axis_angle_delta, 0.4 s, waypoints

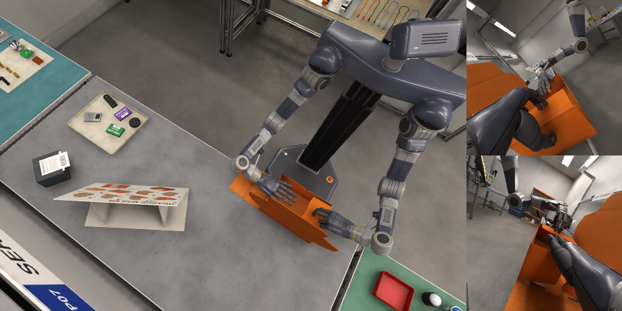R 457 -102 17, -18 46 -87, 11 89 45, 27, tips 49 106 74, 26 144 96, 4 154 102, -17 145 97, -40 123 84. L 486 108 80, 1 -47 -88, -1 88 -47, 55, tips 15 -12 124, 24 -82 125, 6 -82 125, -10 -40 66, -21 -39 60. Base. Camera 925 -118 1183, -39 -19 -90, -55 84 5

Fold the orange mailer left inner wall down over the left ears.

right position: -0.1 0.1 -0.7; rotation: 0.17 0.98 -0.04 1.4; gripper: 2.9; thumb: 0.2 -0.2 0.1; index: 0.0 0.0 0.1; middle: 0.0 0.0 0.0; ring: 0.0 0.0 0.0; little: 0.0 -0.1 0.1
left position: 0.0 -0.3 -1.4; rotation: 1.00 0.00 -0.05 20.3; gripper: 5.6; thumb: 0.0 0.0 0.0; index: 0.0 0.1 0.0; middle: 0.0 0.0 0.1; ring: 0.0 0.0 0.0; little: 0.0 0.0 0.0
base: 0.0 0.0 0.0
